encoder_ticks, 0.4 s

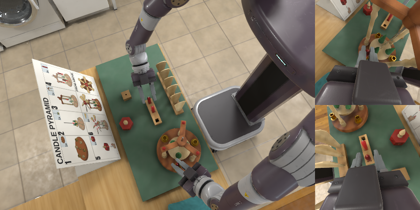R joints 8 84 17 52 -112 -53 34, 540 -86 77, 10 73 -67, 99 -14 0, 38. L joints 24 78 17 61 -109 -55 30, 545 212 115, 30 -71 -63, -92 -39 0, 13. Torso joints 901. Camera 610 260 932, -10 -33 -94, -92 39 -4
2136,3007,2240,2645,778,1448,2434,38,2317,2932,2244,2738,805,1420,2391,13,901

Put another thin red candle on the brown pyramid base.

2132,3015,2238,2639,781,1449,2436,0,2317,2932,2244,2737,805,1420,2391,0,901
